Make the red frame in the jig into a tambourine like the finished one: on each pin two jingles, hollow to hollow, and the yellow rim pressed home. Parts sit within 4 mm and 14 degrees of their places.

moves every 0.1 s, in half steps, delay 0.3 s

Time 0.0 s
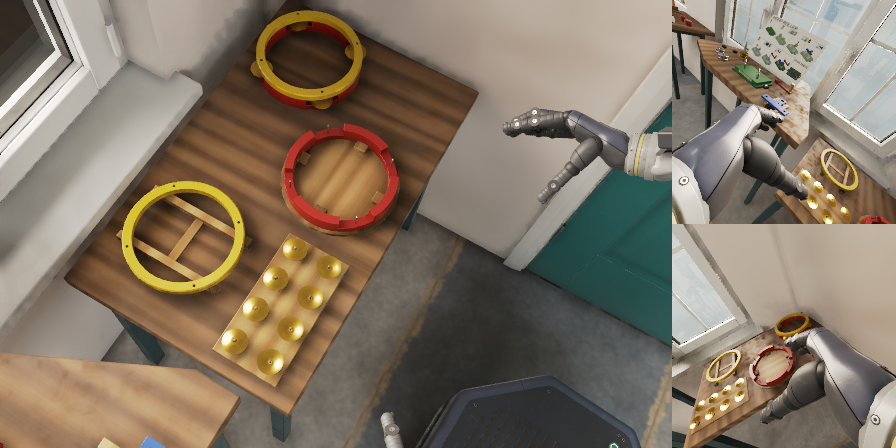C565 R585719374420553473467497594096t515488623i521606624m504606625r487607622l472604602e644719291 L517704272457550575588505547096t515512623i521394624m504394625r487393622l472396602e628706212

hold
B501500505
B505501518
L500500500 B510502535
R497500500 B514503550
B516503560
B517504565
B517504564
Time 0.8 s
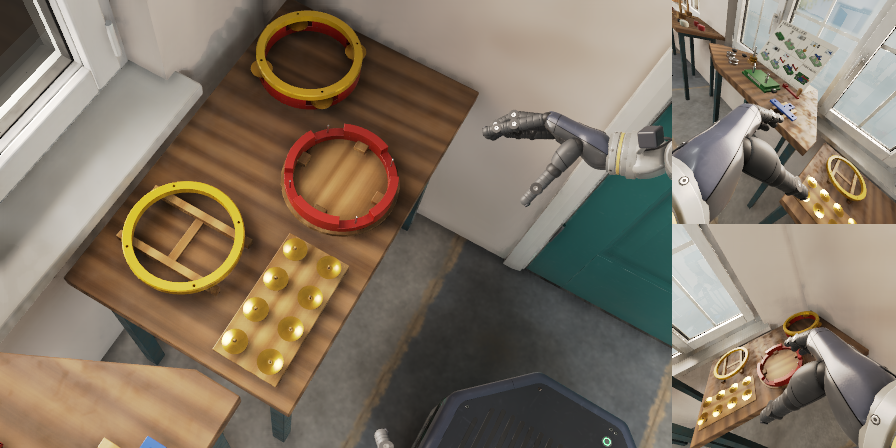C565 R575719372422553468460497592096t515488623i521606624m504606625r487607622l472604602e641719293 L515704265452550572584505554096t515512623i521394624m504394625r487393622l472396602e629706213

B515503557
B512502546
B508502530
B503501513
hold
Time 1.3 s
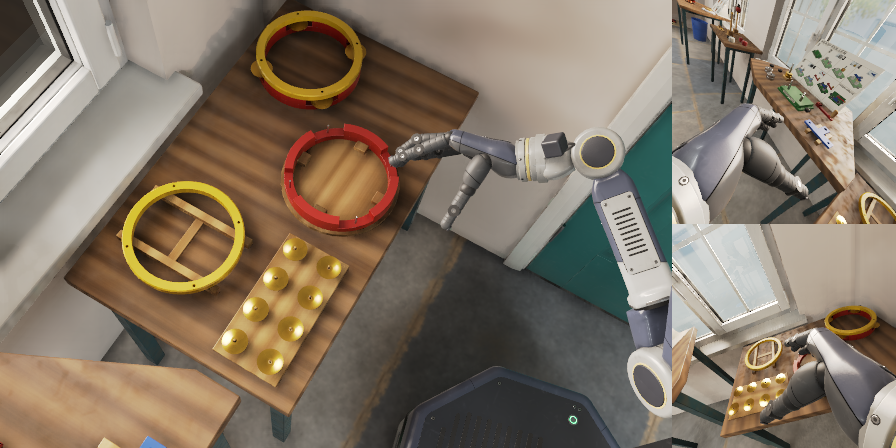C565 R544719360431553451440497580096t515488623i521606624m504606625r487607622l472604602e626719297 L509705242437551559570505571096t515512623i521394624m504394625r487393622l472396602e633706217

hold
hold
hold
hold
hold
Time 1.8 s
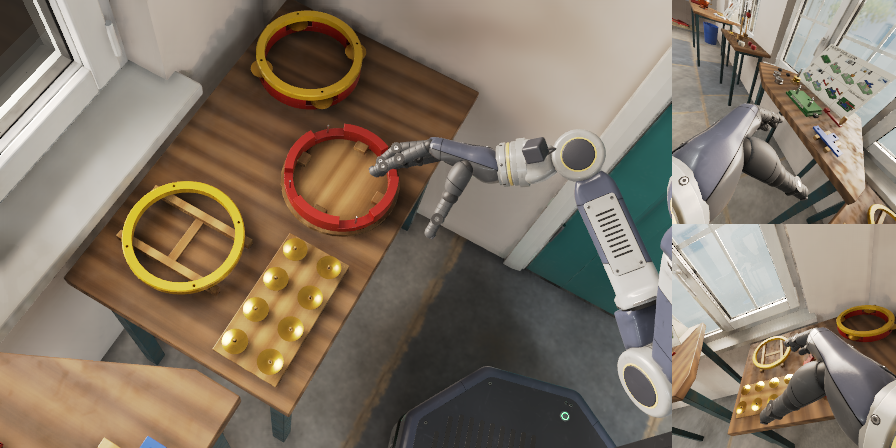C565 R540719357433553448437497578096t515488623i521606624m504606625r487607622l472604602e622719298 L509704238435550556567505574096t515512623i521394624m504394625r487393622l472396602e634706218

hold
Rm500499500
Ri498500500m500485500r500492501l500499501
Ri496500500m500453485r500462496l502480507
Ri495500500m501446465r502438470l505448498
Rm502461454r503449450l507439471
Ri498500500m502484466r503477453l505462452
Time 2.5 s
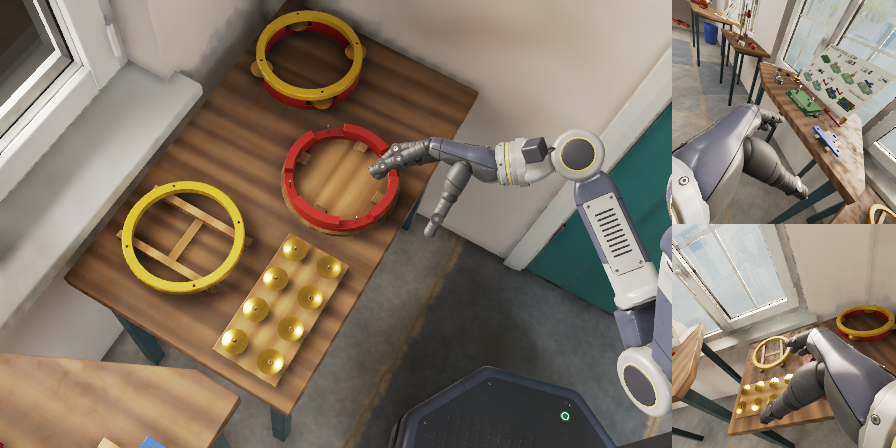C565 R539719357433553448437497578096t515488623i520606624m504595625r487600622l472603603e622719298 L509705238435550556567505574096t515512623i521394624m504394625r487393622l472396602e634706218

Rl502489465
Rr500500492l500501484
Rm500500499
R497502500503498497500t500508501i500492501
R492506499511492494500t500512502i500489502l500500499
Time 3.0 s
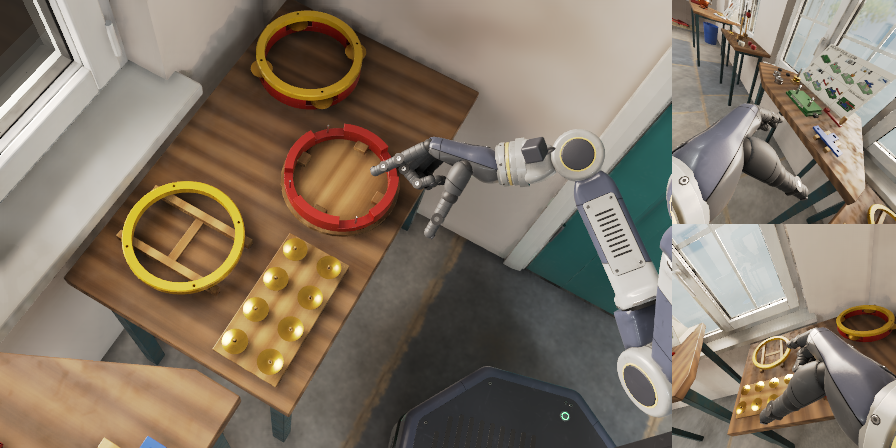C565 R539719357433553448437497578072t515488623i515605624m506543575r490540567l479538563e622719298 L509705238435550556567505574096t515512623i521394624m504394625r487393622l472396602e634706218

R483514495518488490500t500513500i500487500
R475524495521486488500t500511497i500487492
R468534495521484485500t500510490i500488487
R461542493523484487500t500512485i500491487
R460548492524484485500t501508496i500499502m500500499r500500499l501500499
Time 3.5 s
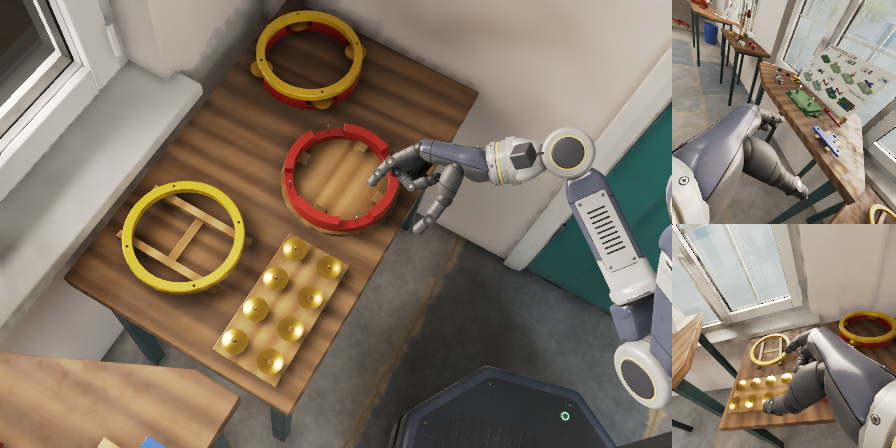C565 R537722357439561449432494573051t515502624i515591625m506543574r490540567l478539560e622720301 L509705238435550556567505574096t515512623i521394624m504394625r487393622l472396602e634706218

R462552492526484484500t499500498i500499496m500501500l501500500
R465554492527482483500t500500497i500500498m500501500
R468554492529482484500t500503495i500497497m500500499r500501499l500500499
R470556491529482484500t500500497i500499497m500499500r500501500l500501500
R472558491527482483500t500499501i500499499
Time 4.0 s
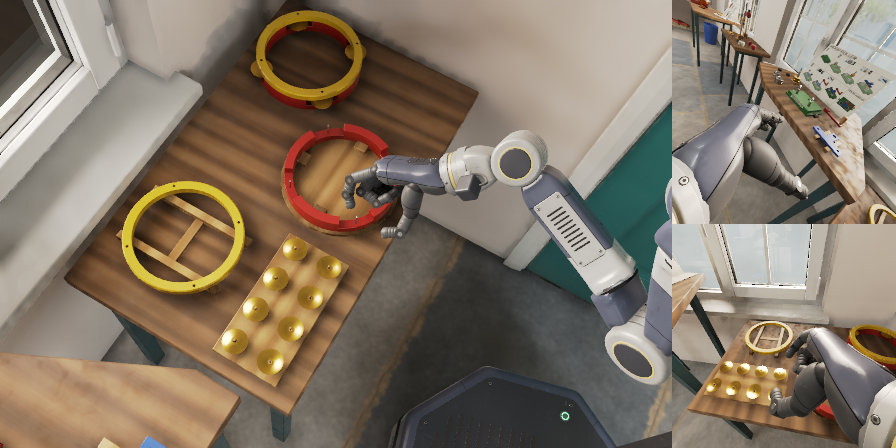C565 R527735355457580457420490560033t515513614i515579613m506544574r490540566l479539560e622723310 L509705238435551556567505574096t515512623i521394624m504394625r487393622l472396602e634706218

R475560495526482484500t500502501i500497499m500500498r500500498l500500498
R479562494527482486500t500499500i500501500m500501500r500499500l500499500
R481562492527482486500t500502499i500498499m500500499r500500499l500500499
R482562494524482485500t500502499i500498499m500500497r500500497l500500498
R486560496524484485500l501500497
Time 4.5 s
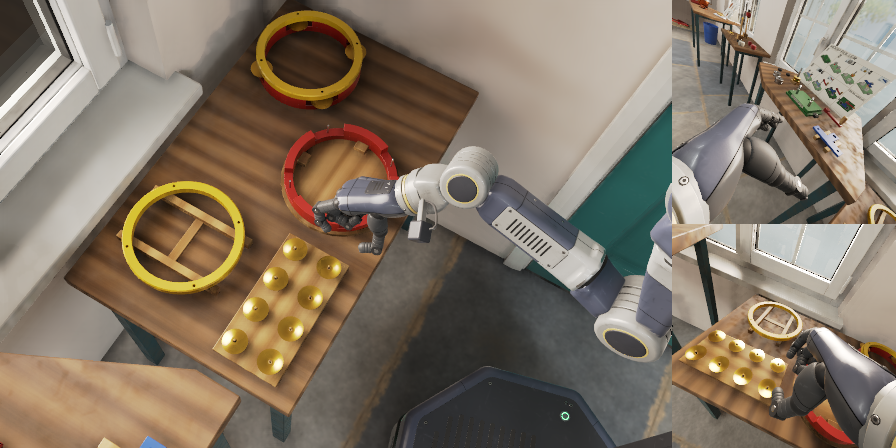C565 R520752354478594473410490542030t515515611i516577610m506544573r490541565l479539558e619724317 L509705238435551556567505574096t515512623i521394624m504394625r487393622l472396602e634706218

R491554495523486487500t500498500i500502500m500500502r500500502l500500502
R495546494520486489500t500501498i500500498m500500502r500500502l500500502
R496538495518488490500t501498498i500503499m500500503r500500502
R499528498513492494500r500500502l500500501
R502518499506496498500t500498499
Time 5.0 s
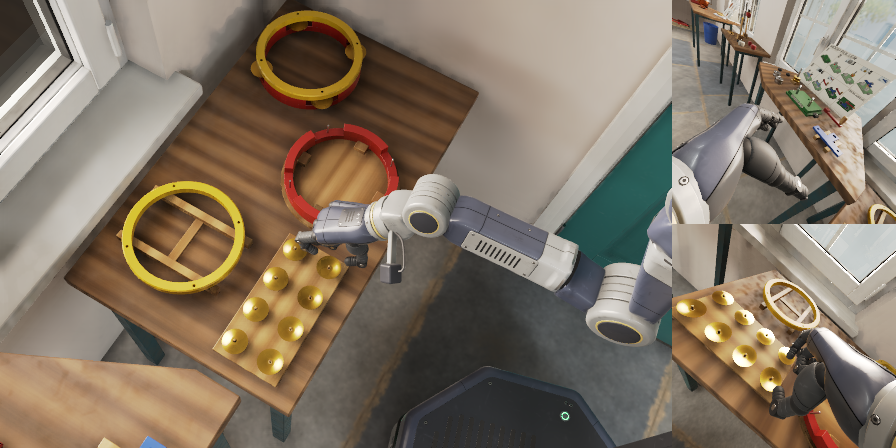C565 R516769353494600493403496525029t515516610i516577609m506544572r490540564l479539558e616725322 L509705238435551556567505574096t515512623i521394624m504394625r487393622l472396602e634706218

R502510499502500499500
hold
hold
hold
hold
